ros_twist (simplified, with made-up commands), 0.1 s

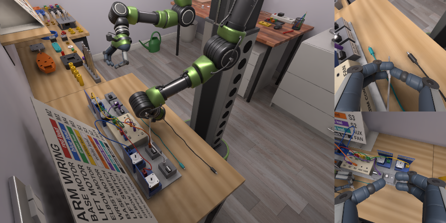R 461 -156 1031, 58 16 -80, 34 -94 6, 18, tips 0 -18 129, 12 17 131, -12 17 131. L 393 39 840, -16 -62 -77, -79 55 -28, 0, tips 0 7 129, 12 -2 128, -12 -12 131. Base. Camera 722 606 1502, -43 -57 -70, -81 59 2

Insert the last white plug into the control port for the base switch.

right_twist: {linear: {x: 0.000, y: 0.000, z: 0.000}, angular: {x: 0.00, y: 0.00, z: 0.00}}
right_gripper: {position: 0.018}
right_thumb: {thumb_x: 0.000, thumb_y: 0.000, thumb_z: 0.000}
right_index: {index_x: 0.000, index_y: 0.000, index_z: 0.000}
right_middle: {middle_x: 0.000, middle_y: 0.000, middle_z: 0.000}
left_twist: {linear: {x: 0.008, y: 0.007, z: -0.009}, angular: {x: 0.11, y: -0.29, z: -0.09}}
left_gripper: {position: 0.001}
left_thumb: {thumb_x: 0.000, thumb_y: 0.000, thumb_z: 0.000}
left_index: {index_x: 0.000, index_y: 0.000, index_z: 0.000}
left_middle: {middle_x: 0.000, middle_y: 0.000, middle_z: 0.000}
cmd_vel: {linear: {x: 0.000, y: 0.000}, angular: {z: 0.00}}
